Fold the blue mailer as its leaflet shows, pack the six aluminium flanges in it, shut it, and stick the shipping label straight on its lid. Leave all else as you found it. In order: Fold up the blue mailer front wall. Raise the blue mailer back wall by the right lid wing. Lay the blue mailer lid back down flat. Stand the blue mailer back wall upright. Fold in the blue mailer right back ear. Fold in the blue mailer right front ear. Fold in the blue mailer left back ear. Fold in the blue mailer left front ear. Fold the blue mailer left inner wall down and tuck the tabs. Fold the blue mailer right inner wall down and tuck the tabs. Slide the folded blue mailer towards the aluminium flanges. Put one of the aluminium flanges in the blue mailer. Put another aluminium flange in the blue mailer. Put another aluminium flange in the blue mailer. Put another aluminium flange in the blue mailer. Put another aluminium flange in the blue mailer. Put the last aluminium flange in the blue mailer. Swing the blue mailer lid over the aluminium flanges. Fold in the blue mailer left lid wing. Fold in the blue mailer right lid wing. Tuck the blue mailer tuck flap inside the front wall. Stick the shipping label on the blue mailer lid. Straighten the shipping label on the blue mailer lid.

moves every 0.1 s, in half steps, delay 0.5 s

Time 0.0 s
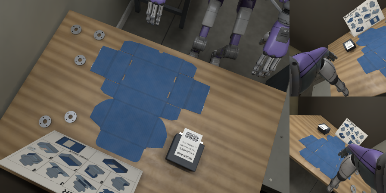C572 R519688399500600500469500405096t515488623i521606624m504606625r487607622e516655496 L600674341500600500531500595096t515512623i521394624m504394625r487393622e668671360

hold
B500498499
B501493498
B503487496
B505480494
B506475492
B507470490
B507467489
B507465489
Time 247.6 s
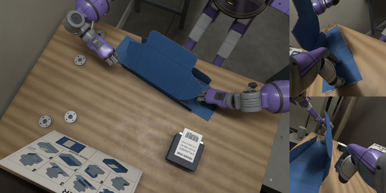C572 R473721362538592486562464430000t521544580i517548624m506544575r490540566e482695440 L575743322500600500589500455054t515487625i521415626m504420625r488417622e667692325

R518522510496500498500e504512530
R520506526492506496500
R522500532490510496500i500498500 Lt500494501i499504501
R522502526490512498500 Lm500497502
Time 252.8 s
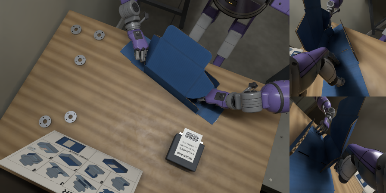C572 R499735368497584446542452423000t521544580i518543622m505546577r490540566e492692484 L575743322499600500590501456053t516487624i521423625m504415625r488417622e667692325

R490500500504496498500i500501500 Li500498500m499497501
Lt498497500i500498500m500498501
Li500497500
Ri500502501
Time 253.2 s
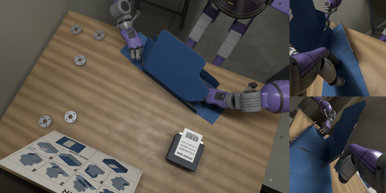C572 R494735371503587450546455424000t521544580i517546624m506544574r490540566e492694483 L575743322499600499590500456055t516487624i521420625m504416625r488417622e667692325

R498502498i500502501 Lt498498500
L500522504m500499501
R496500500502500500500 L500502504
R492500504i499501500 L500484502504498500500
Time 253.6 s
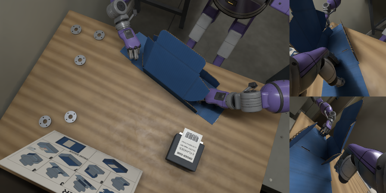C572 R493735371506588452548456424000t521544580i518545624m506544574r490540566e492695482 L575743322499600500590500456055t516488624i521419625m504416625r488417622e667692325

R490498508e496486504 L498472498510490500500t500500501
R490496512 L498472494516482498500t501502500i500501500m500502499
R488496512502500498500 L500478490520476498500
R488498512i500502501 L502482486522474498500t501502500m500502499
R490498512 L502486482520476498500
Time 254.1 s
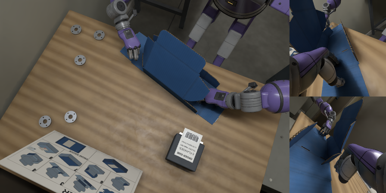C572 R493735371506588453548456424000t521544580i518547624m506544574r490540566e491694482 L575743322500600500590500455055t514487624i521417625m503416626r488417622e667692325

R490498512502500500500 L500488480520476498500t500501500
R490498510502500498500 L500490476520474498500
R488496510502500498500 L500492476520476498500
R488496510 L500492474522476498500
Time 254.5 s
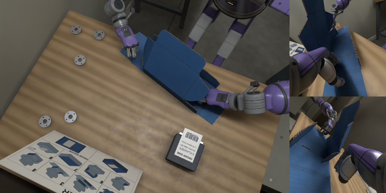C572 R490734373506588454547456424000t521544580i518546624m506544574r490540566e491692483 L575737322500599510594504467056t515487625i521417626m504417625r488417622e668691325

R488496510502500500500 L500492474522474498500
R488496508 L500494474520474498500
R488494508502500498500 L500496474520476498500
R488494508 L500498476520476498500
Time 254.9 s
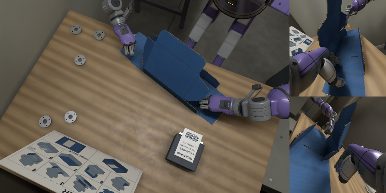C572 R488734376507589454547457423000t521544580i518547624m506544574r490540566e491690484 L575734318498597525599506486057t515489625i521417626m504417625r488417622e669690325

R488494508502500498500 L500498476520474498500
R488496508 L500498478520474498500
R490494506 L498498480520476498500
R490494506502500500500 L498500482520476504500
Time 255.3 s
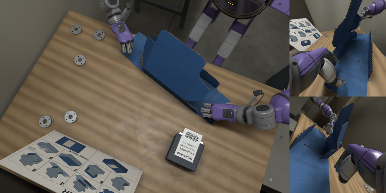C572 R485733378507589455547457423000t521544580i518548624m506544574r490540566e491689485 L575732313493592540600505505057t515489624i521417626m504417625r488417622e669690325

R488494506 L496500486518476508500
R488492504 L496500486520476510500e512498506
R488492504 L492498488520476512500
R488492504500502500500 L490500488518476512500
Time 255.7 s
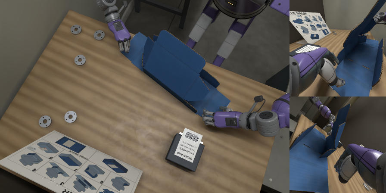C572 R483731379509590456546458422000t521544580i518548624m506544574r490540566e491688485 L575731308486585551597502524057t515489624i521417626m504417625r488417622e669690325

R488492504 L488500490518476512500
R490490504500502500500 L486500492518476512500
R490488504500502500500 L484500494518476512500
R490488504 L484502496518476512500
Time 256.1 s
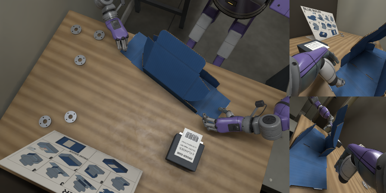C572 R481730381509590457546458422000t521544580i518548624m506544574r490540566e490687486 L573731305472576559591501541057t515489624i521417626m504417625r488417622e671691326

R490490504500502498500e496486502 L484502498518478512500
R490490504 L484502498518480512500
R492492504500502500500 L486502496514482510500
R494494502 L490502498510486506500
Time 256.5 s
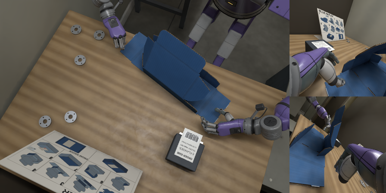C572 R478728381508590457545458421000t521544580i518548624m506544574r490540566e490686486 L570730303455564562582502557057t515489624i521417626m504417625r488417622e672692328

R496496502 L492502500508492504500
L496500500504496502500
R500500500
hold
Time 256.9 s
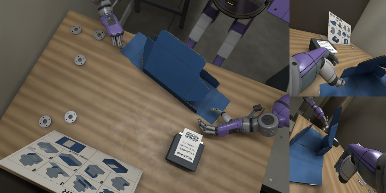C572 R476725382508590457544458421000t521544580i518548624m506544574r490540566e490683487 L566730302439550561571500571057t515489624i521417626m504417625r488417622e674696330

hold
hold
hold
R500500502
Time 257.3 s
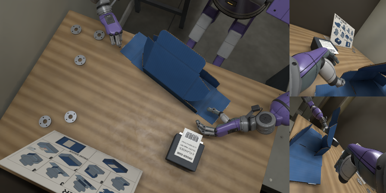C572 R475724383508590457544458420000t521544580i518548624m506544574r490540566e490682487 L564730302434545560567499575057t515489624i521417626m504417625r488417622e674696331

hold
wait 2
R498500498 L498500498 B499500500
R496500494 L496500496 B497500500
R494500492 L492500492 B494500500
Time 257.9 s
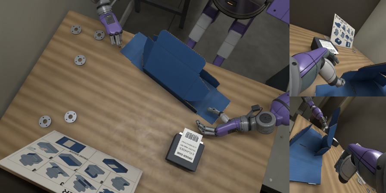C572 R475725383508590457544458420000t521544580i518548624m506544574r490540566e490682487 L564730302434545560567499575057t515489624i521417626m504417625r488417622e674696331

R490500488 L490500486 B492500500
R486500482 L488500482 B489500500
R486500478 L484500480 B487500500
R484500478 L484500478 B486500500
R482500478 L482500476 B485500500
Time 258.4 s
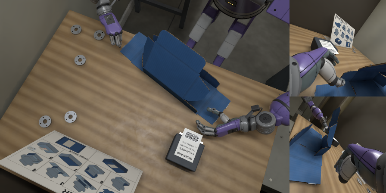C572 R475725383508590457544458420000t521544580i518548624m506544574r490540566e490683487 L564730302434545560567499575057t515489624i521417626m504417625r488417622e674697331

R482500476 L482500476 B485500500
R484500476 L482500476 B486500500
R484498478 L484500478 B486500500
R484500480 L486500480e478498492 B488500500
